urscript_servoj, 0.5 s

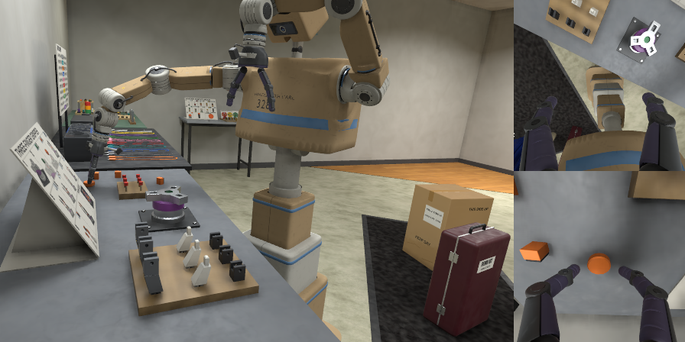R joints 85 54 -119 53 -49 8 36, 462 -591 37, 22 -12 -97, 48 88 0, 59, tips 0 -38 146, 0 37 147. L joints 139 -1 -105 87 -78 49 -94, 341 61 374, 0 0 -100, 0 -100 0, 126, tips 0 75 146, 0 -74 147. Torso joints 555. Base. Camera 1092 655 422, -78 -57 -24, -61 79 8
servoj([1.4902, 0.9376, -2.0691, 0.9266, -0.8467, 0.1345, 0.6230]) # right
rq_move(136) # right
set_thumb([0.000, -0.038, 0.146]) # right
set_index([0.000, 0.037, 0.147]) # right
servoj([2.4330, -0.0093, -1.8377, 1.5174, -1.3529, 0.8628, -1.6358]) # left
rq_move(0) # left
set_thumb([0.000, 0.075, 0.146]) # left
set_index([0.000, -0.074, 0.147]) # left
set_torso([0.555])
set_base([0.000, 0.000, 0.0000])

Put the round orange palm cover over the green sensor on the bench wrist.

servoj([1.4342, 0.9116, -2.0627, 0.8706, -0.7993, 0.1558, 0.6194]) # right
rq_move(135) # right
set_index([0.000, 0.038, 0.147]) # right
